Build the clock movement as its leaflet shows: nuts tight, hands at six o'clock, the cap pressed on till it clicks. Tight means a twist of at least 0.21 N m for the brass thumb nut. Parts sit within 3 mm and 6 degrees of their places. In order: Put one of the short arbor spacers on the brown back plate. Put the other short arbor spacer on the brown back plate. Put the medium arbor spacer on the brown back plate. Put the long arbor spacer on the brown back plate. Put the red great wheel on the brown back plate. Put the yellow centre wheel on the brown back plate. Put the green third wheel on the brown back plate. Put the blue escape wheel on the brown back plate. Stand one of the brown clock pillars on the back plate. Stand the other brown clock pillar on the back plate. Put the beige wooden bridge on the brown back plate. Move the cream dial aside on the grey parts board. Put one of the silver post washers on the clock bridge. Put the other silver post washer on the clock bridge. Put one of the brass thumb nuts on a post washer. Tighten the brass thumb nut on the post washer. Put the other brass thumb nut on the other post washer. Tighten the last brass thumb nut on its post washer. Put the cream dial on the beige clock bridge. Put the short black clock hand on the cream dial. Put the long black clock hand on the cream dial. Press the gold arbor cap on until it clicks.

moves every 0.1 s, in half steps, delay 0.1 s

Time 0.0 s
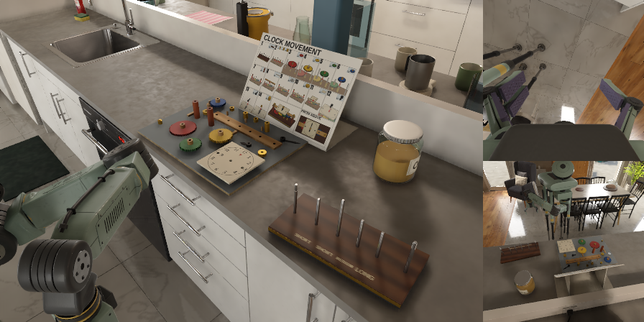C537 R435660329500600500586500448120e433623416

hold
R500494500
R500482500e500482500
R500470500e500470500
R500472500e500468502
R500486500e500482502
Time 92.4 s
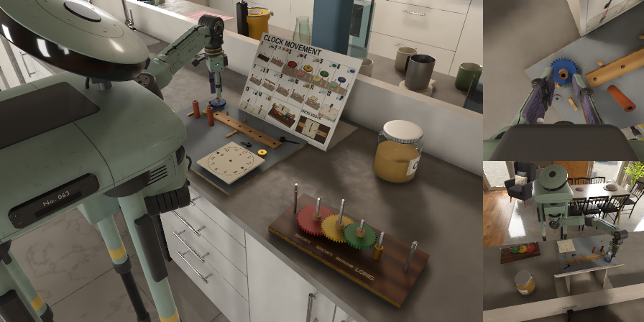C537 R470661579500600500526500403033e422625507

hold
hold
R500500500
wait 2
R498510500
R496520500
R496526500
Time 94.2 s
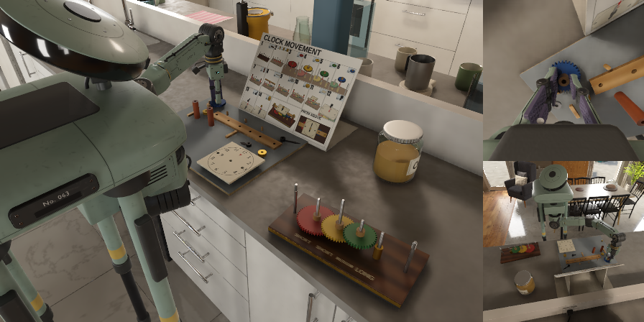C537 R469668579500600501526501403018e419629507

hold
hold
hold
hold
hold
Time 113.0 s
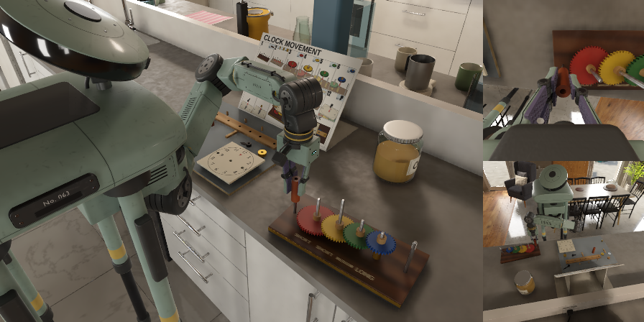C537 R527653425501600501575500434019e478610498

R498540500
R498526500
R500516498500500502514
R500508498500500502512
hold
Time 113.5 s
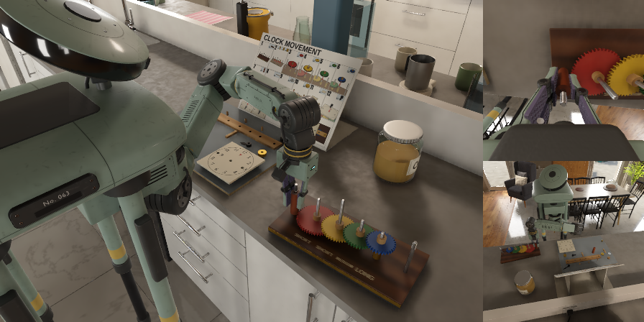C537 R527662425500600500575500434020e479614500

hold
hold
hold
hold
hold
R500480500
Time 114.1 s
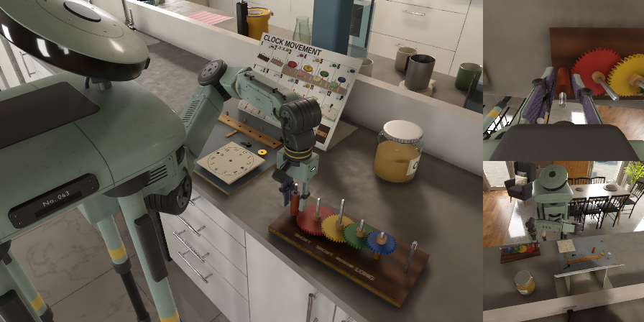C537 R527663425500600500575500434031e479614500

R500458500500500500504e492476492
R504434500
R504418504
R492418526
R475428556
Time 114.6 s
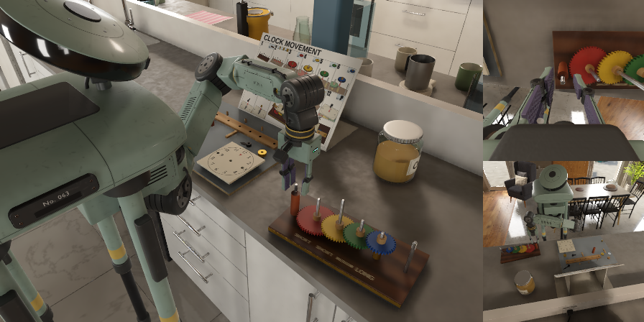C537 R527647425500600500575500434035e478609498

R465448592500502500500
R461464618e412532541
R459476632e386520533
R457482630502502500500e372498515
R453486628e366488501
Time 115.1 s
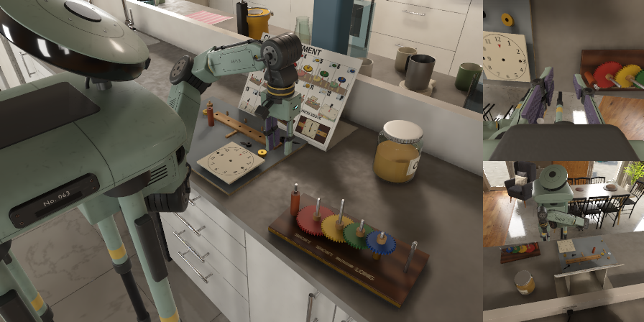C537 R518636453500600499574499433036e458612505

R451490622502502502500e384496495
R447494620e392498487
R445494616e396490477
R443496611502502500500e406492473
R441502611e416498473
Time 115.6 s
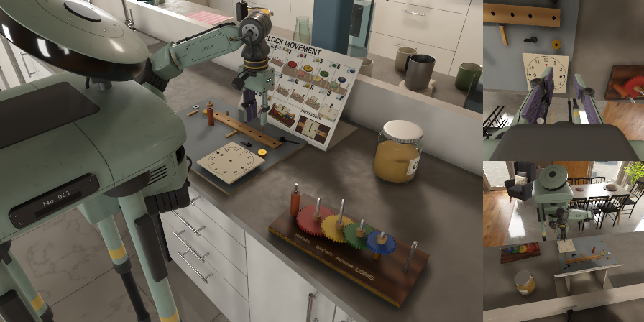C537 R504633484500600500573500432036e426611503

R435510613e420496467
R429512613502502500500e428504471
R425518613e436502469
R423524615e446508476
R421528613502502502500e456520484
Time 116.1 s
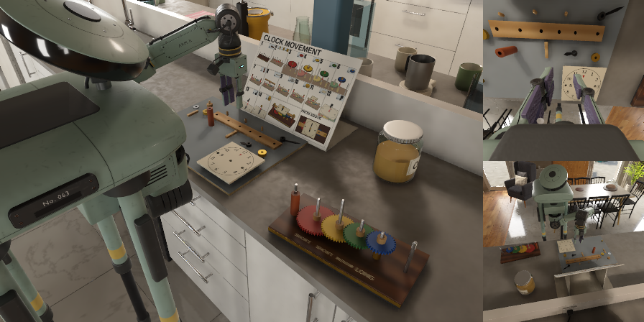C537 R486636514501600500572499431036e407611496

R419530607e462508480
R425532597e468506482
R433534585502502500500e476516492
R453544566e484526502
R472548546
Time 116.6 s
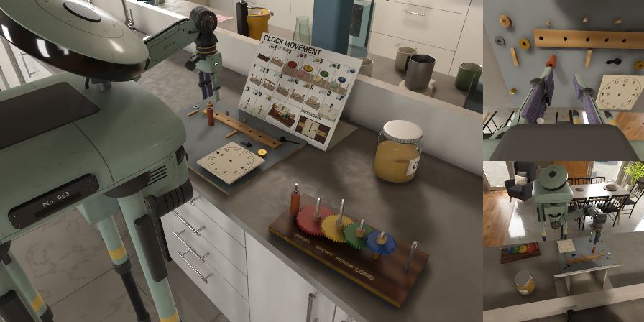C537 R467645539501600499571499429036e397615492

R488538522
R498526508
R502514502
hold
hold
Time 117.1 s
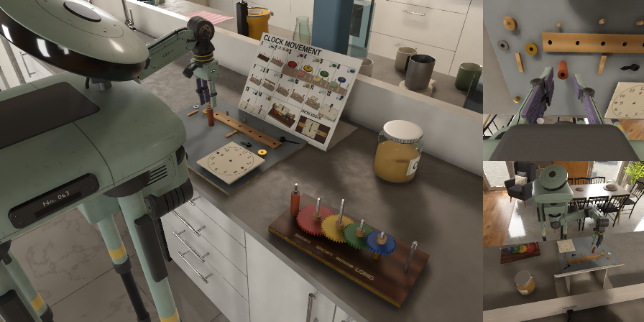C537 R465652543500600500571500429036e396620493

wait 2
R500514502
R500528502
R500540502e492500494
R500546500e490488488
R500540498e492494492
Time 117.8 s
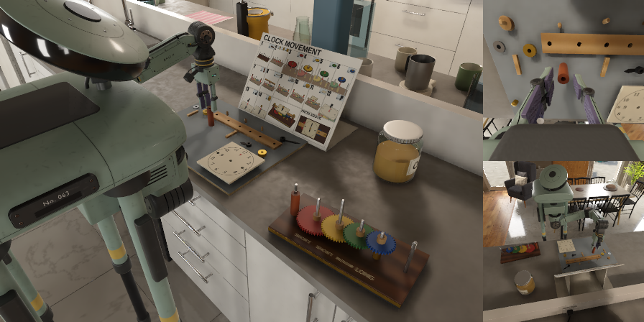C537 R465657544500600500571500429036e395621493

R500532500e494506498
R500522502
R500514502
R500506500
hold
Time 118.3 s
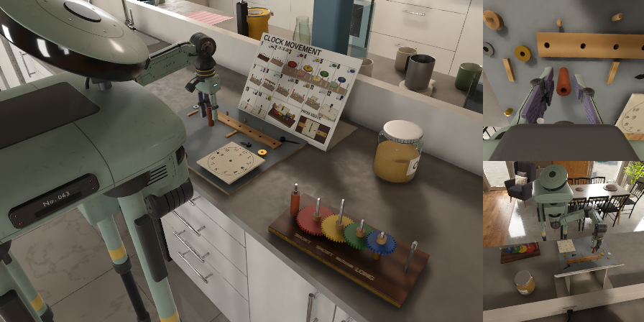C537 R465665544500600500571500429036e393622492

hold
R500500500500500500475
hold
hold
hold
hold
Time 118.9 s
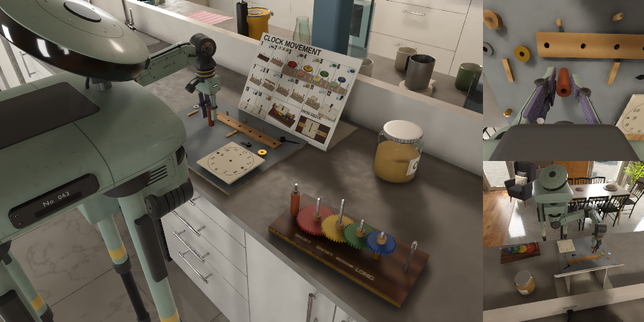C537 R465665544500600500571500429023e393622492

hold
hold
hold
hold
hold
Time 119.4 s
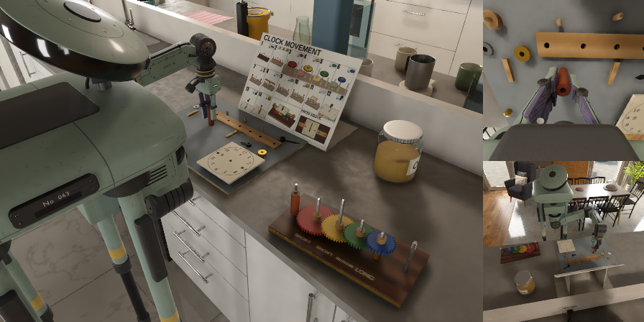C537 R465665544500600500571500429019e393622492

R500482498
R502462494
R518446470
R537442444e512462492
R557452421e516458492
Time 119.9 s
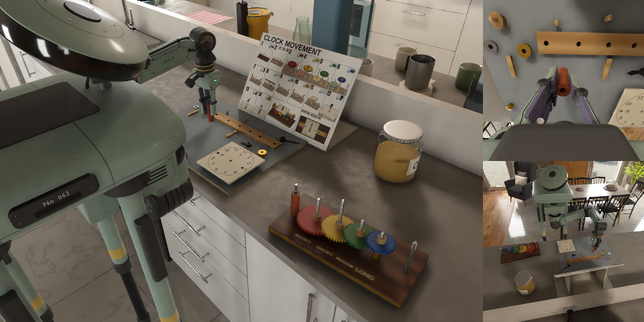C537 R466658541501600500571500429019e394619491

R569466409500498500500e524470502
R577474399498498500500e530484512
R579480395e538492522
R579482397e546486522
R581484397498498500500e558496533
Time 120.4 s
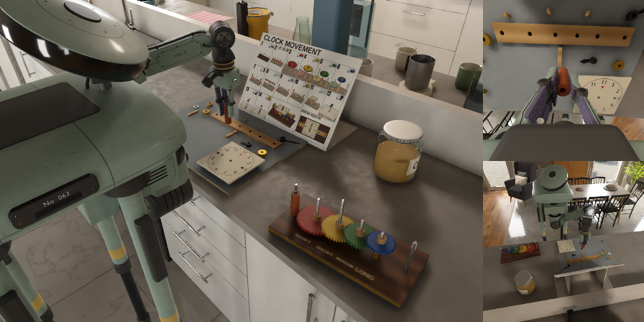C537 R484649517500600501572501430019e401612492

R579482397e566492531
R575482397e566474517
R573480395e572470513
R573480395500498498500e584482519
R573482395e602498527
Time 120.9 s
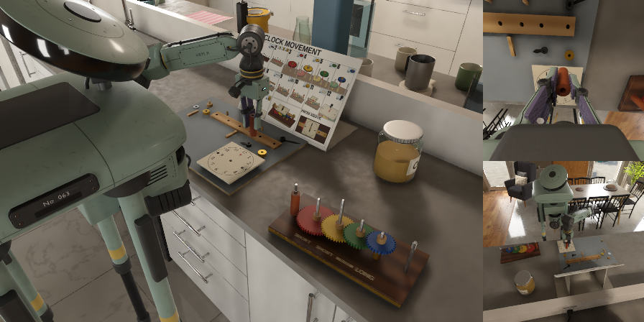C537 R504644489499600500572501431019e418606498

R571486399e608500523
R573488395e618500515
R573490393e624500505
R573488393498498498500e626496493
R575486395e632500483
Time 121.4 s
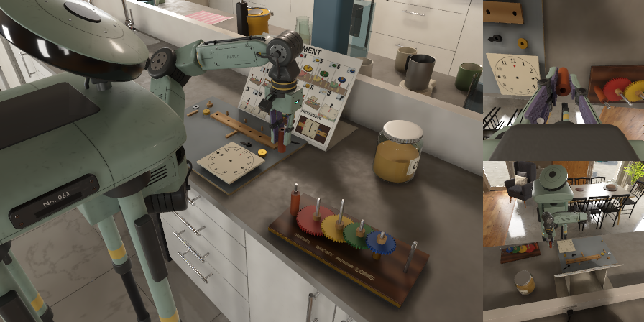C537 R524640461500600501573501431019e448605502

R575484395e628494467
R575484397e628500457
R575482399500498498500e616492445
R577482397e617496435
R573484397e609500427
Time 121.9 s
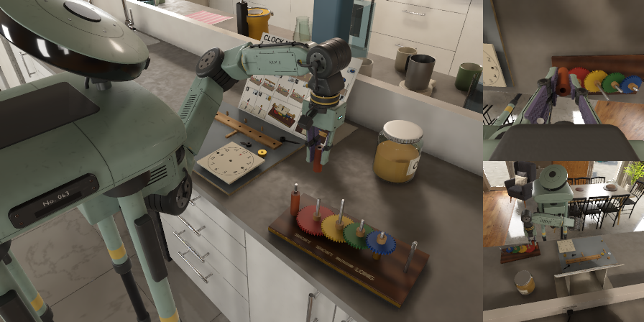C537 R544636433500600500574501433019e482603492

R575486391
R573486393
R573486393500498498500
R573486397e565488395
R571488401e557492393
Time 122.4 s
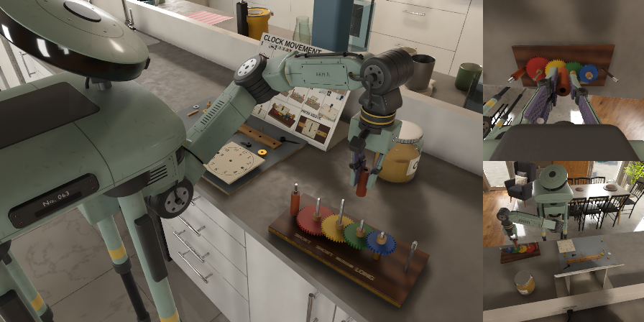C537 R563631405499600501574501433019e508601468

R567492405e549500394
R559500413e539506404
R549512432e529510424
R536520452498498498500
R522524476
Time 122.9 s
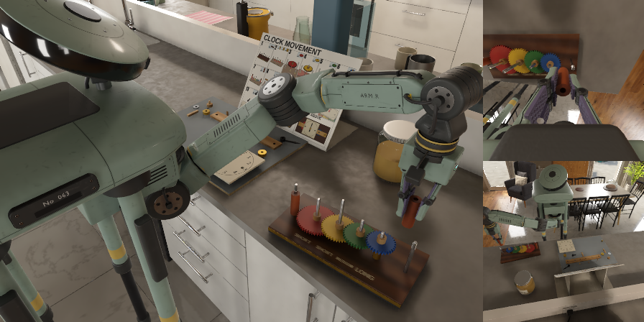C537 R579631381499600501575501433019e521602441

R512524492
R504518500500500498500
R502514500
R500508500
hold
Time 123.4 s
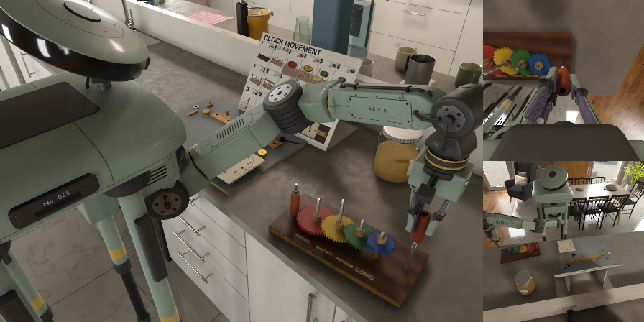C537 R582636377500600500575500434019e523604439

hold
R498502500
hold
hold
hold
